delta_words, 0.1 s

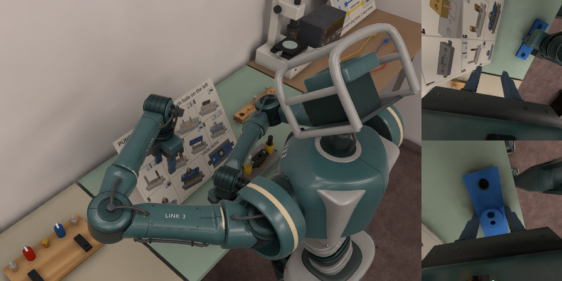R 51 1052 685, 1 100 -1, 63 -1 -78, 54. L -121 834 730, 0 100 1, 74 1 -67, 44. Base. Camera 1066, 1 71 70, 100 -1 0

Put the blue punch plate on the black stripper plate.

R right 0 close 10 L tipaway 0 B500500500
